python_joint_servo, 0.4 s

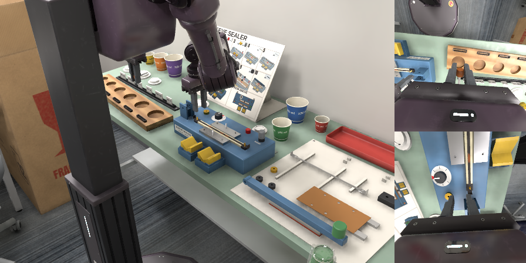R joints 24 -7 -47 66 -79 -77 38, 366 89 103, 1 0 -100, -100 6 -1, 29. L joints 53 84 -91 133 -62 -28 129, 248 295 191, 0 0 -100, 5 100 0, 17. Torso joints 947. Base. Camera -479 -870 779, 56 65 -52, 73 -68 -6
right.servo_j([0.421, -0.123, -0.827, 1.157, -1.381, -1.345, 0.672])
right.gripper.move(0.029)
left.servo_j([0.920, 1.466, -1.589, 2.321, -1.090, -0.484, 2.250])
left.gripper.move(0.017)
torso.move(0.947)
base.move(0.000, 0.000, 0.000)

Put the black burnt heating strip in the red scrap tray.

right.servo_j([0.385, -0.112, -0.863, 1.208, -1.435, -1.354, 0.764])
right.gripper.move(0.024)
left.servo_j([0.920, 1.465, -1.589, 2.319, -1.090, -0.484, 2.250])
left.gripper.move(0.000)
